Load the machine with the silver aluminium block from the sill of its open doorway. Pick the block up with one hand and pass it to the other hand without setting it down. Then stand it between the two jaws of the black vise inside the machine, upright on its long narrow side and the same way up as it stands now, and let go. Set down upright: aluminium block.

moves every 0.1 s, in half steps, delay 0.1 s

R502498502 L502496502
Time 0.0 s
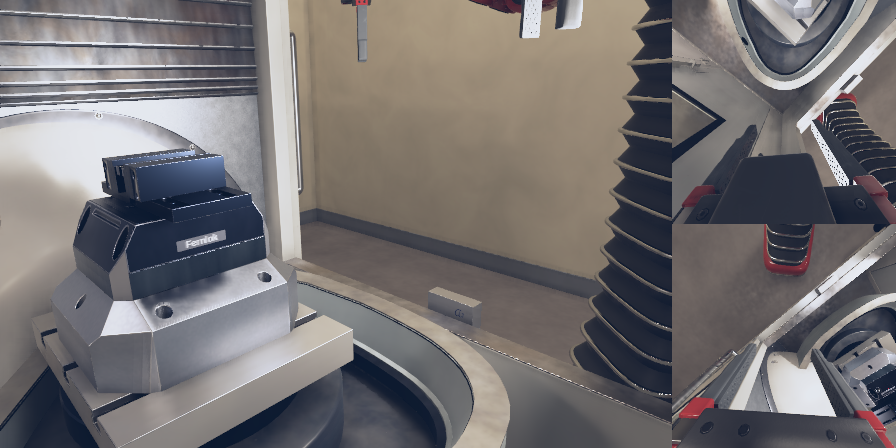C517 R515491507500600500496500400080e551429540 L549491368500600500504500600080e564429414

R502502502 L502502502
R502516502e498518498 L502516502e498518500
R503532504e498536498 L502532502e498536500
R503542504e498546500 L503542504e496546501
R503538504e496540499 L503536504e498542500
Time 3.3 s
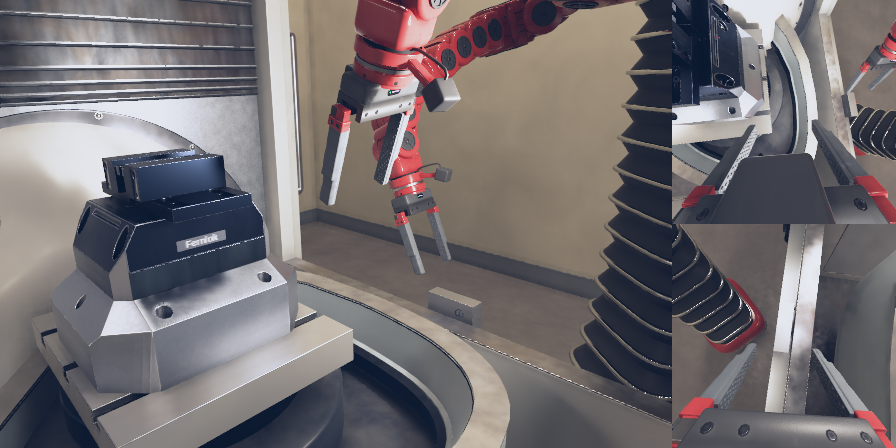C517 R546589464528592472428501430080e553493513 L505533394481590538576489564080e553456401

hold
hold
hold
hold
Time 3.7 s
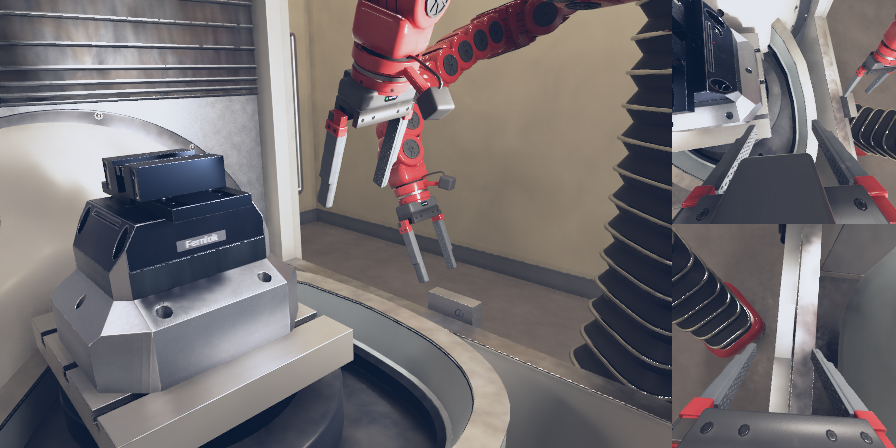C517 R548591463528592471427501432080e554496513 L505534395481590540577489563080e553458401

hold
R502496502 L505496503
R502494502 L507494505
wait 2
L505496505
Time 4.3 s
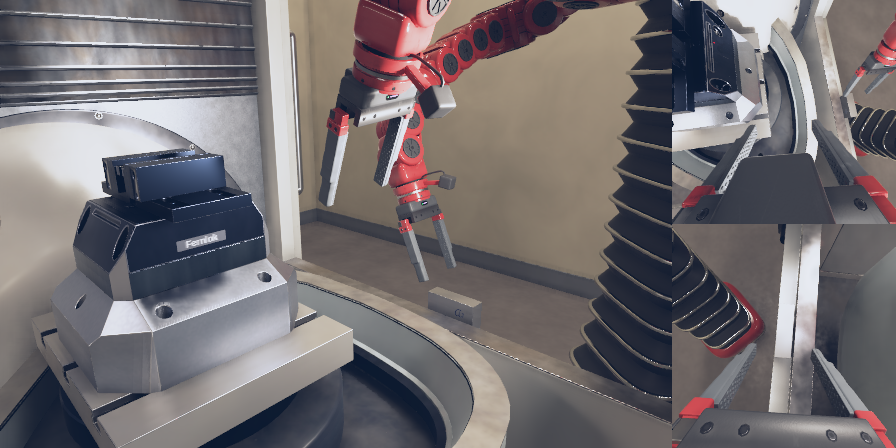C517 R548591463527592471426500432080e554495513 L505533395480590540577489563080e553457401

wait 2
R504500501498500500480
R511518494
R518540485
R524558477498502500500
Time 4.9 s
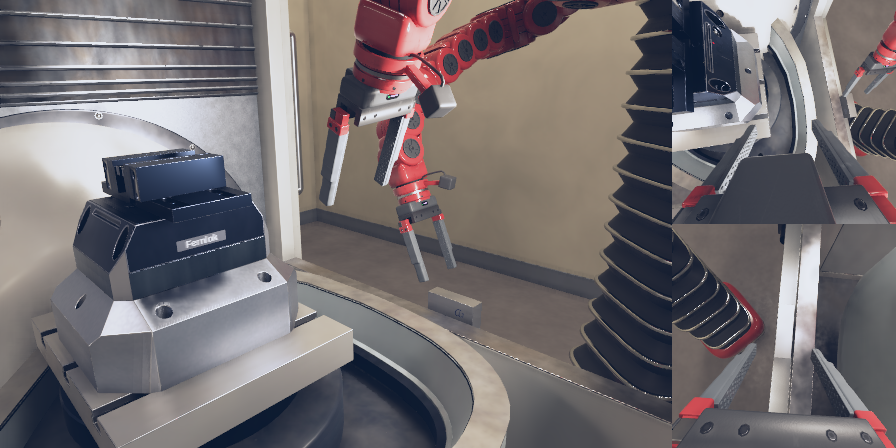C517 R548592463527591470426500432075e554496513 L505533395481590540577489563080e553457402

R526566477
R523560484
R520550488
R513532496
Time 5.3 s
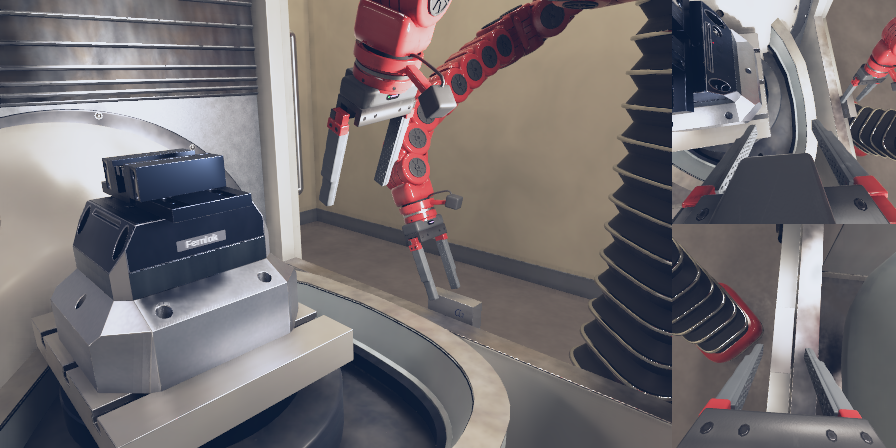C517 R551601459528591469426500433060e559508509 L505533395481590540577489563080e553457402

hold
hold
R503500504500500502460
R503498504500500500460
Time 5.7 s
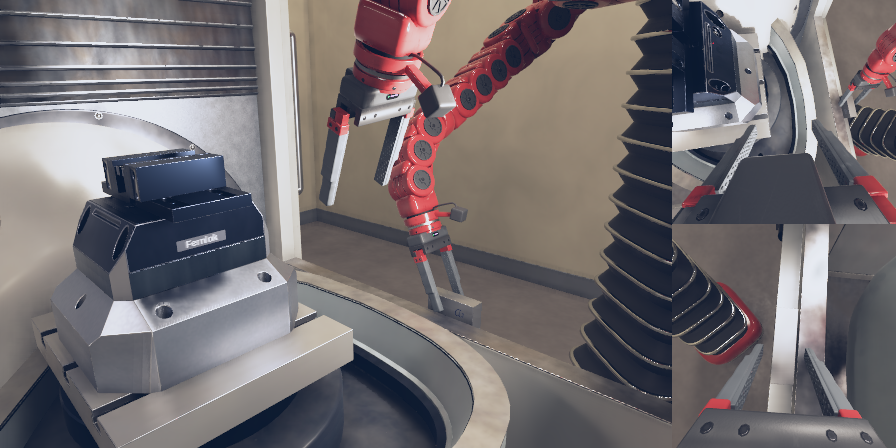C517 R552605458527591469426499433060e563513508 L505533395481590540577489563080e553457402

R503496504500500500460
R503496504500500500460
R505496503500500500466
hold
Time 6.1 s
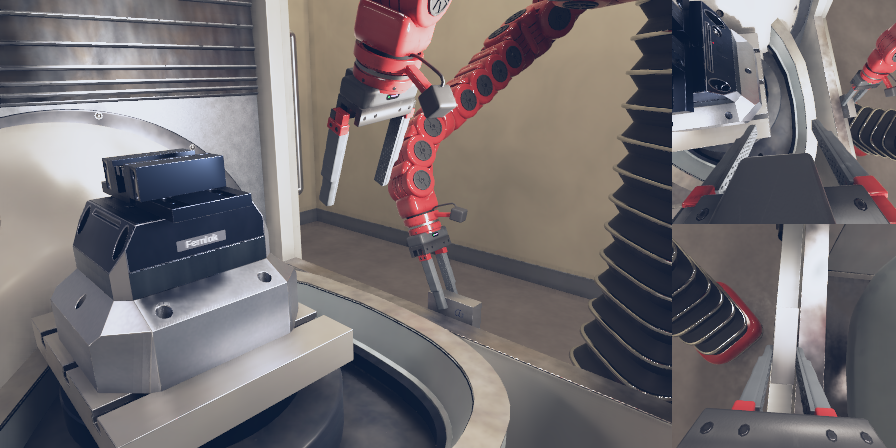C517 R552605458527591469426500433030e563514508 L505533395481590540577489563080e553457402

hold
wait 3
R507496505
hold
hold
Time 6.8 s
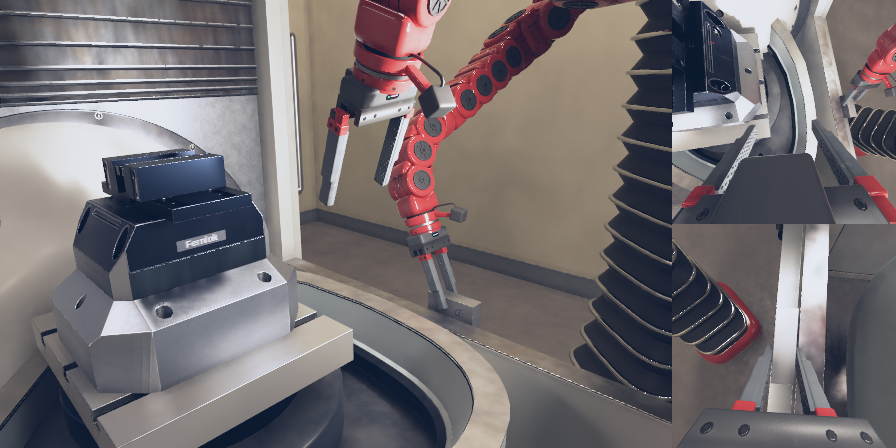C517 R553605458527591469426500433030e563514508 L505533395481590540577489563080e553457402

hold
hold
R502470502 L501504514503506504500
R500444500500502500500 L499514529505512505500
R486408499498510500500 L498524547508522509500
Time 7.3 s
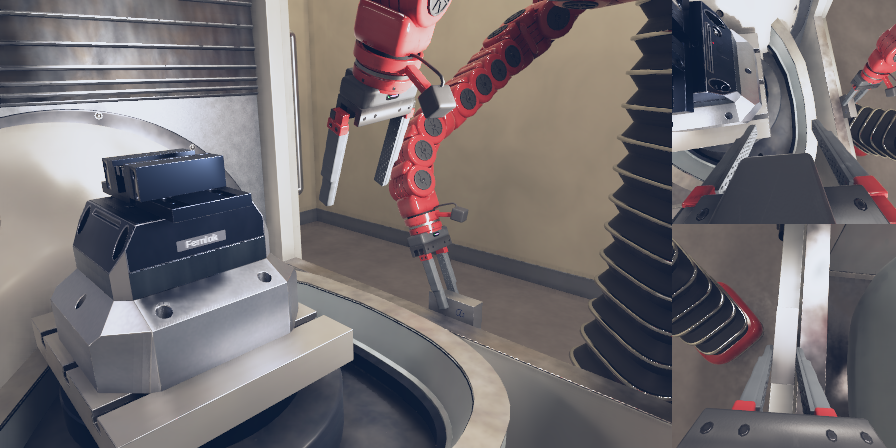C517 R553605458527591470426500433030e563513508 L505534396481590540577489562080e553457402

R468384504500520498500 L501530561510526510500
R448380503499532496500 L503534571512532512500
R429386503499542496500 L506536576514532512500e487532504
R412396498497548496500 L508536578514534512500e487524498
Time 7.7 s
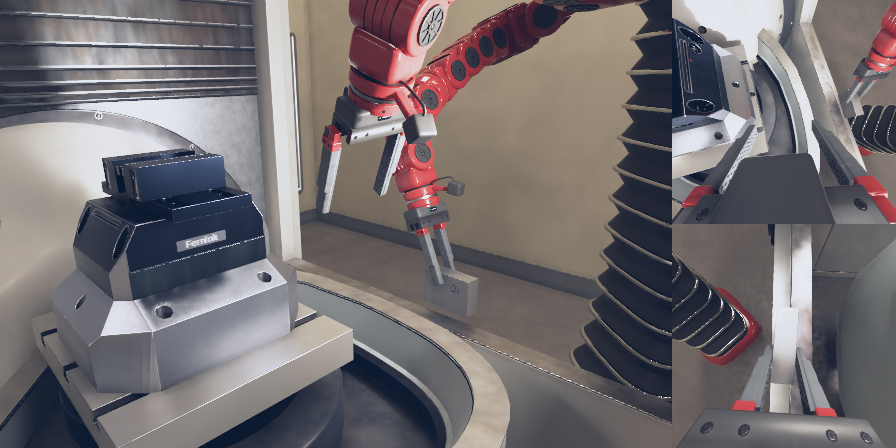C517 R549591458524591468421500439030e557498512 L505539403482586547585490551080e552461403

R401404493497550496500 L515536581515534514500
R389408492498550498500 L517532582515534514500
R382414491498546498500 L522530586517534513500
R378416490498544500500 L522524586517532513500
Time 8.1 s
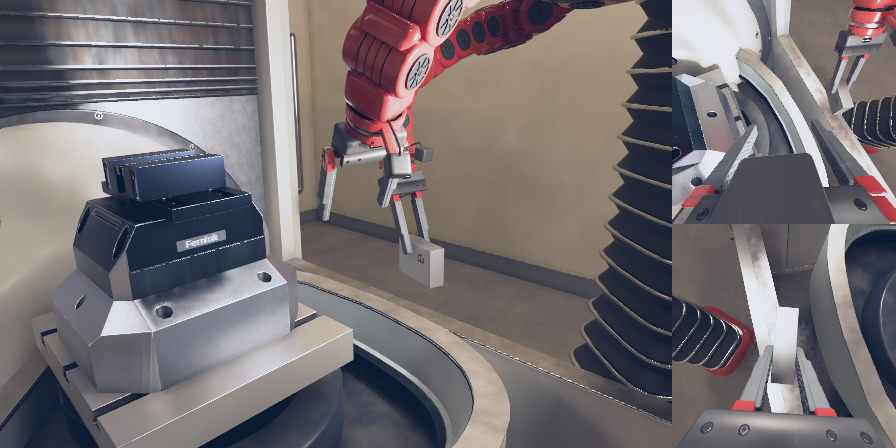C517 R532574457516591461406502465030e550486516 L506546418487580558595493531080e549465404

R382422487498538498500 L525520583516530511500
R398434484498530500500 L523514571514524510500
R420446486500522500500 L520508555510520508500
R449460489 L513502536507512507500
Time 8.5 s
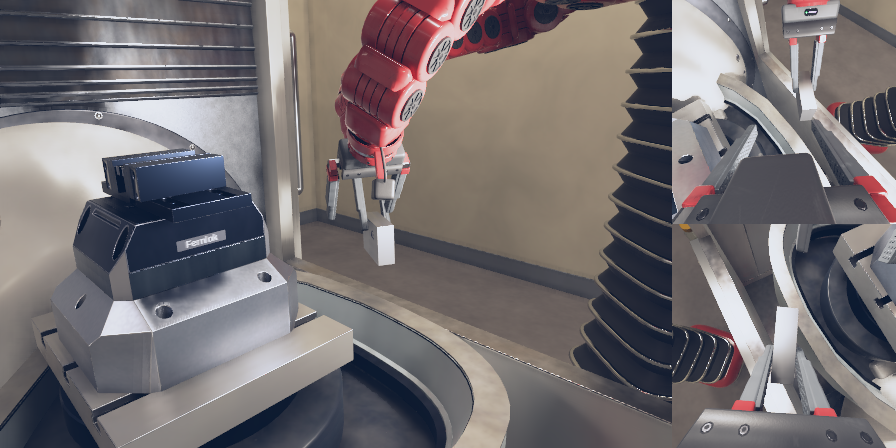C517 R515564455510591459401503483030e546484513 L509549429492575566599496516080e548468406

R477472494
hold
R502488502
hold
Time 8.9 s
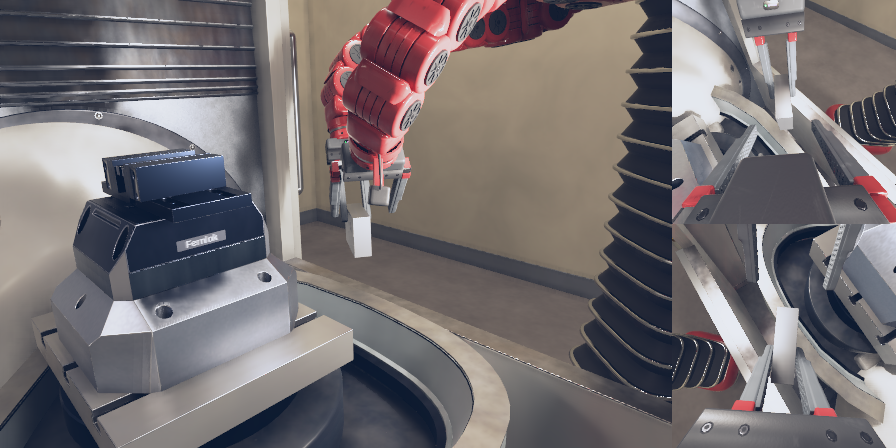C517 R508560453507591459401503489030e544480507 L510550433493573568599499511080e548468408

hold
hold
hold
hold
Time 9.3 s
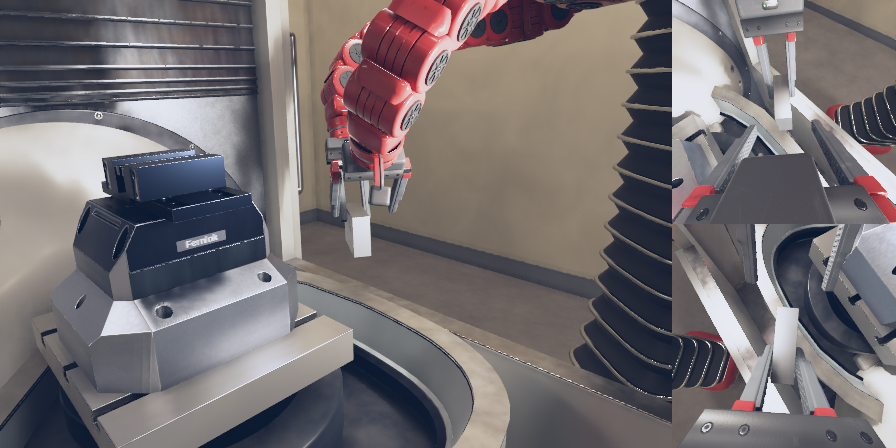C517 R508560453507591459401502488030e544480507 L510550433493573568599499511080e548468407

hold
R507492507
hold
R507492507498502500500
L503496504
R507492507
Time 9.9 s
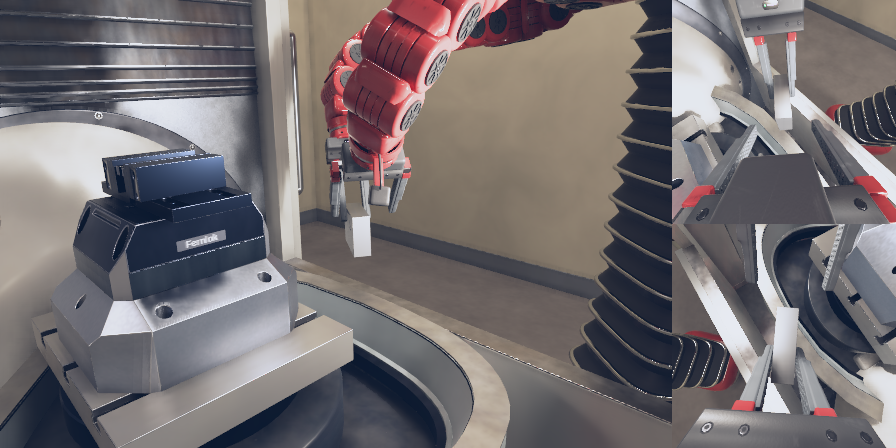C517 R508560453507591459401502489030e544480507 L510550433493573568599499511080e548468408

hold
R507492505498500500500
Re495506507 L503502508498500500480
L502516522
